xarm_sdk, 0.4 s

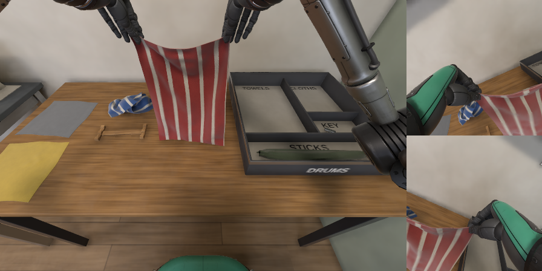R 571 -59 401, 34 20 -92, 94 -7 34, 0, tips 15 46 125, 20 55 126, 3 49 126, -13 47 122, -28 49 110. L 573 163 402, 35 -20 -92, -94 -7 -34, 0, tips 14 -40 126, 23 -50 125, 4 -50 127, -13 -46 122, -28 -49 109. Base. Head 0 43. Camera 120 0 535, 67 0 -74, 0 -100 0
right.set_servo_cartesian([571.4, -59.1, 401.1, 159.9, -12.2, 90.2])
right.set_gripper_position(0)
right.move_thumb(14.7, 46.1, 124.7)
right.move_index(19.8, 54.6, 126.5)
right.move_middle(3.1, 48.6, 125.6)
right.move_ring(-12.7, 47.0, 121.8)
right.move_little(-28.0, 49.2, 109.6)
left.set_servo_cartesian([572.9, 163.5, 402.2, -159.6, -12.0, -90.3])
left.set_gripper_position(0)
left.move_thumb(14.4, -40.4, 125.9)
left.move_index(22.7, -49.6, 125.5)
left.move_middle(4.0, -49.7, 127.1)
left.move_ring(-12.8, -46.5, 121.7)
left.move_little(-27.5, -49.4, 109.5)
base.move(0.0, 0.0, 0.0)
head.move(-0.1, 42.9)

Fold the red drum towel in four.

right.set_servo_cartesian([571.5, -58.9, 401.1, 159.9, -12.1, 90.2])
right.set_gripper_position(4)
right.move_thumb(18.1, 70.3, 114.1)
right.move_index(19.5, 38.9, 120.1)
right.move_middle(5.1, 41.5, 121.7)
right.move_little(-27.1, 50.0, 109.5)
left.set_servo_cartesian([572.9, 163.7, 402.1, -159.7, -12.1, -90.3])
left.set_gripper_position(2)
left.move_thumb(17.6, -67.8, 115.1)
left.move_index(19.6, -35.5, 119.7)
left.move_middle(4.6, -41.4, 122.6)
left.move_ring(-12.8, -47.2, 121.7)
left.move_little(-27.6, -49.3, 109.5)
